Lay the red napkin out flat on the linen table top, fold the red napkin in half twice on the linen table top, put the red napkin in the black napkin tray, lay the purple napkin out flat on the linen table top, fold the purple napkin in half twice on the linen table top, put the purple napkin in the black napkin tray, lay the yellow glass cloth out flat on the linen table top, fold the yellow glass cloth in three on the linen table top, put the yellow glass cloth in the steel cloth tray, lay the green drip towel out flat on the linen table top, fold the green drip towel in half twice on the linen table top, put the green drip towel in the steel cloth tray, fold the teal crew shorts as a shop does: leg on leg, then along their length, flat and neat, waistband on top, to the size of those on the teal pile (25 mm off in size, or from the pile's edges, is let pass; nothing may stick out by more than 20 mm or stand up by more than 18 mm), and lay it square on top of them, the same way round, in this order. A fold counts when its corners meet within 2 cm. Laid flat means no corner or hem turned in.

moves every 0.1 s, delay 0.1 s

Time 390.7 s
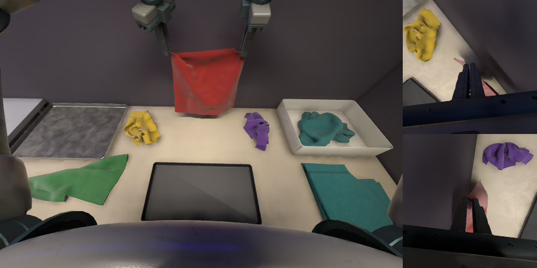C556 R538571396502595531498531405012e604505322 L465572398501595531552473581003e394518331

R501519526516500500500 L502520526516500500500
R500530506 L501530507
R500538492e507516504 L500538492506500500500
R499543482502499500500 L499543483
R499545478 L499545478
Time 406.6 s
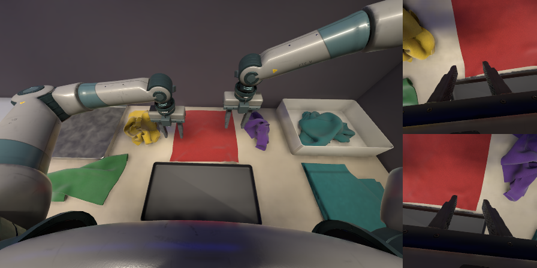C556 R535629350500600501600500498060e606521328 L467641344500600500600500497060e384577328

hold
hold
R501503508 L500501508500500500503
R502508518501500500496 L501503520501500500496
R504515533502500500500 L501506537502500500500
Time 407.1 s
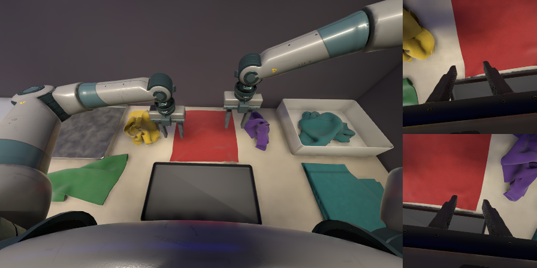C556 R535629351500600500600500498060e606521328 L467641346500600500600500497063e384577328

R505519545503500500493 L501509550503500500496
R506521552504500500500e489521511 L501511558504500500500
R506522554504500500497 L500512561504500500497
R507522554504500500500 L500511562505500500500
R507523554505501500497 L500510561505500500497e521499511
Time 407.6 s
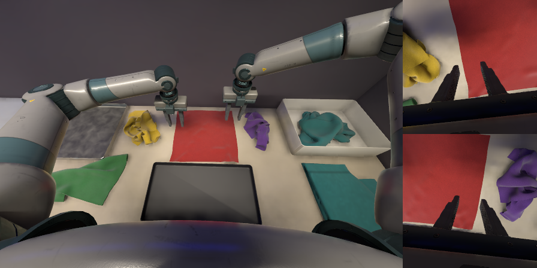C556 R537638370500600504600500498050e603528331 L467646367500600503600500497050e389577330

R507523554505501500500 L500510562505500500500
R506524554505500500497 L500510562505500500497
R507523554505500500500e479529512 L500510563505500500500
R507522553 L501510560505500500500
R506518546504500500500 L501508552505500500500
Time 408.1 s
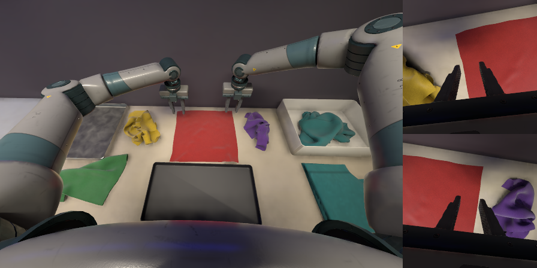C556 R539648392500600508600500497044e597540336 L467651392500600508600500497044e398577334

R505514536504500500500 L501506540
R503508521 L500503524
R502503510502500500503 L500500511502500500503
hold
L500499500501500500495
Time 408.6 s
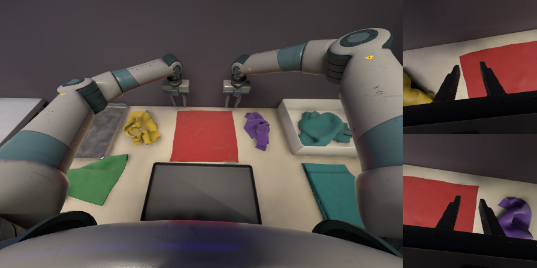C556 R541653404500599511600500497047e591547338 L467653405500599511600500497047e407578337

R500499499501500500496
hold
R500499499
hold
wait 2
R499506502 L500505501501500500500
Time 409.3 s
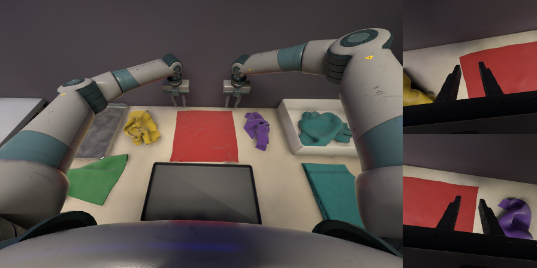C556 R541653404500599512600500497043e591547338 L467653406500599512600500497042e407578338

R498515507502500500500 L499513504502500500500
R497528513503500500500 L499525508503499500500e509511499
R497535516504500500500 L499532511505499500500
R497533513504500500500 L499531509
R498526507 L500525505503500500500
